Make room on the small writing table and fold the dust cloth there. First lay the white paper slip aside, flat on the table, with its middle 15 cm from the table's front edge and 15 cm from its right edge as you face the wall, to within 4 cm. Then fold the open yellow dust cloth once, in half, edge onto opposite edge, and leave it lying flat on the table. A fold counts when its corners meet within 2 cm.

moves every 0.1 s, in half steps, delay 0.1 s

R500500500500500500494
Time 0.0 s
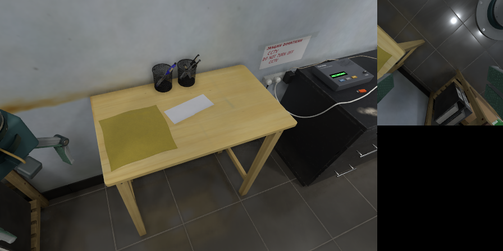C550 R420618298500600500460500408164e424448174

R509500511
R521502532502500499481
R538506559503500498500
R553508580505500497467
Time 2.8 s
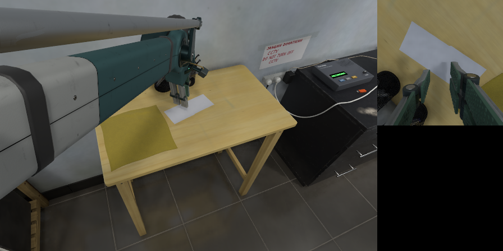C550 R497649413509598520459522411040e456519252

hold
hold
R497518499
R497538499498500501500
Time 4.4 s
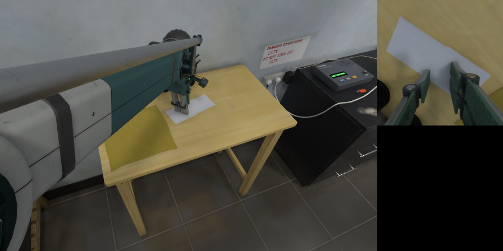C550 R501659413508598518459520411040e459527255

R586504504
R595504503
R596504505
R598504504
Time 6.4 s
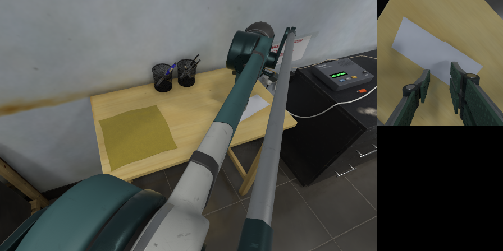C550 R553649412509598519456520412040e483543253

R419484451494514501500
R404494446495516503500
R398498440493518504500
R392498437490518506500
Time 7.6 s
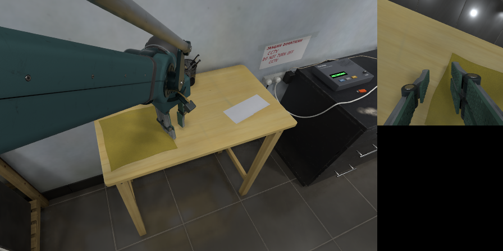C550 R484647370507599507424510436043e450490233

R390500438491518508500
R391500435492520507500
R391500435492520507500
R392498437493518509500
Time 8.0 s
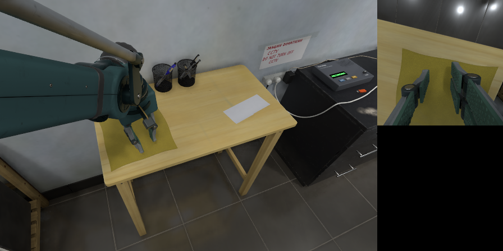C550 R460647355505600504415506448043e440481226

R396500439493516509500
R409504445493516509500
R436518464492512507500
R465524481
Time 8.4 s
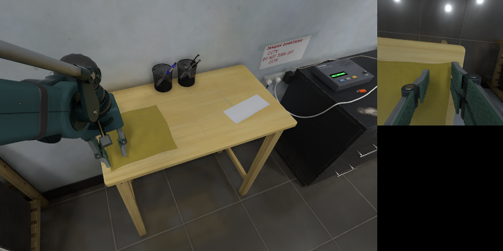C550 R441649343502600502409502458043e432476221

R485518495
R498504501498500504500
hold
hold
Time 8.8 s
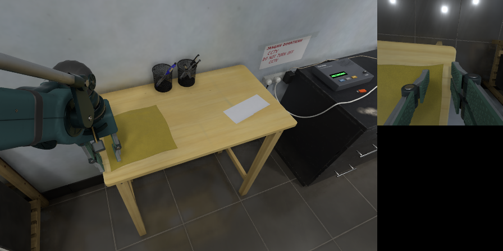C550 R439651342500600500409500458043e432477222

R499524503500502500486
R499546503500502500483
R499548505
R501536502
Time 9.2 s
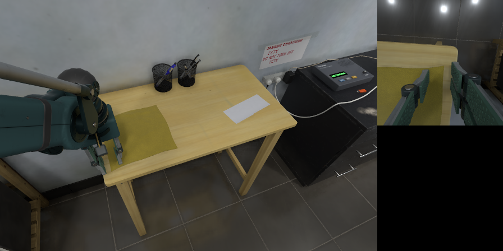C550 R439659343500600500409500459043e432481227

R504520502
R507506503500500500477
R507508503
R508506502498500501493
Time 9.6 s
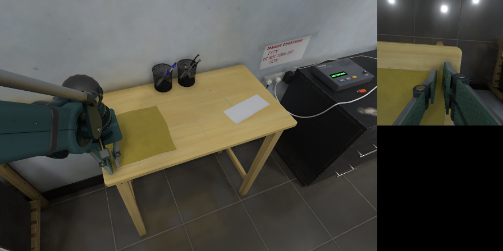C550 R440661344500600500409500459008e433482229

R509504504
R509504504500500500495
hold
R501504502
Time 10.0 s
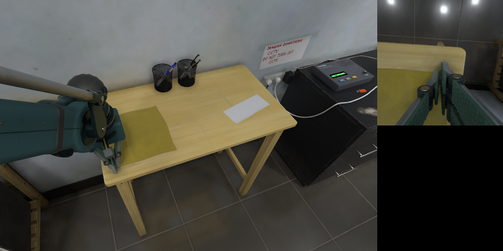C550 R442661344500600500409500459002e433483229

hold
hold
R510486508
R519468516
R528446523
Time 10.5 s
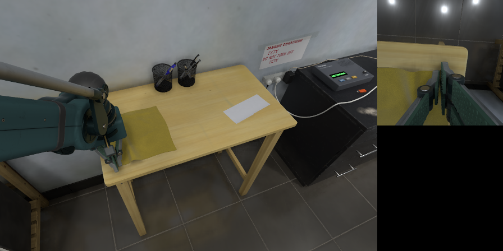C550 R444658346500600499409500459002e434482228

R534434529
R539430530
R541432534
R546434533
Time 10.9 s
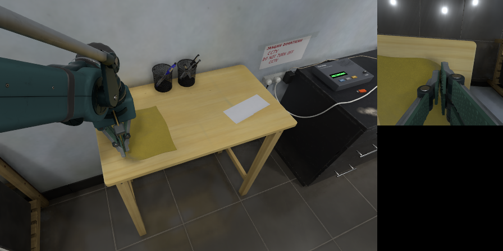C550 R452642353500600499409499459002e438479225

R553442534
R565458534
R568472531
R559486525
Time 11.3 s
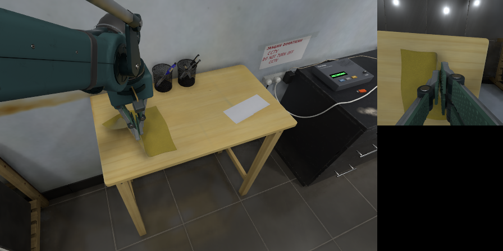C550 R466632360499600499409499459002e443480225

R544494518
R525498511
R508500502
hold
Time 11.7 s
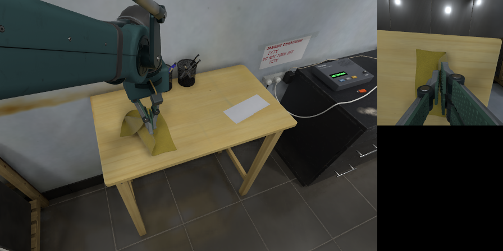C550 R472631363500600500409500459002e446481226

hold
hold
hold
R510514497
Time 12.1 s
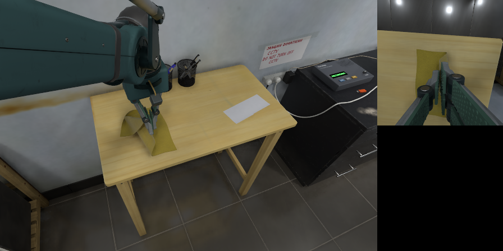C550 R472632362500600500409500459002e445481226

R522528494
R534540494
R540548492
R542556496500502500500
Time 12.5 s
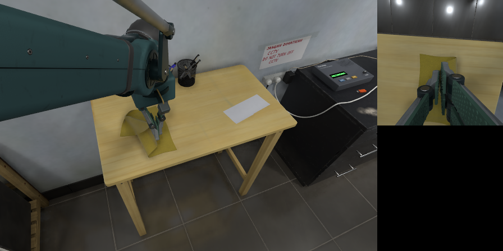C550 R479640361500600500409500459002e449484228

R537558499
R529560501
R524560504
R514552503
